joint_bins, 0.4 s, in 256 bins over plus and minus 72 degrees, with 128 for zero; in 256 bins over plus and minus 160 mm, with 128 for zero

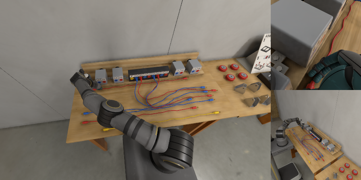R joints -61 82 -53 39 30 69 138, 545 356 870, 38 35 -86, 1 -93 -38, 22, tips 14 21 105, 20 57 106, 6 54 104. Torso joints 591. Base. Head -9 55. Camera 10 148 1553, 57 -9 -82, -15 -99 0

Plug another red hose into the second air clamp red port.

118 122 128 145 128 122 127 73 127 129 128 128 128 128 128 129 129 128 128 128 128 128 128
